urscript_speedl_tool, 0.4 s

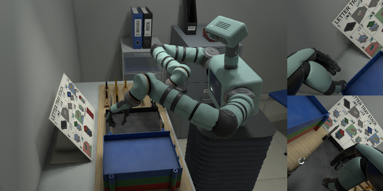R 101 707 1038, 0 100 1, -99 0 -13, 28, tips 13 19 104, 18 60 105, 3 60 105. L -81 592 747, 1 100 0, 100 -1 10, 21, tips 13 -24 104, 18 -56 105, 4 -59 105. Base. Camera 888, 1 53 85, 100 -3 0

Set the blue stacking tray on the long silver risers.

speedl(in_tool([0.200, -0.026, 0.001, 0.00, 0.00, 0.00]), a=5) # right
rq_move(165) # right
set_thumb([0.000, 0.000, 0.000]) # right
set_index([0.000, 0.000, 0.000]) # right
set_middle([0.000, 0.000, 0.000]) # right
speedl(in_tool([-0.058, -0.085, 0.131, -0.01, 0.00, -0.03]), a=5) # left
rq_move(165) # left
set_thumb([0.000, 0.000, 0.000]) # left
set_index([0.000, 0.000, 0.000]) # left
set_middle([0.000, -0.001, -0.002]) # left
set_base([0.000, 0.000, 0.000])
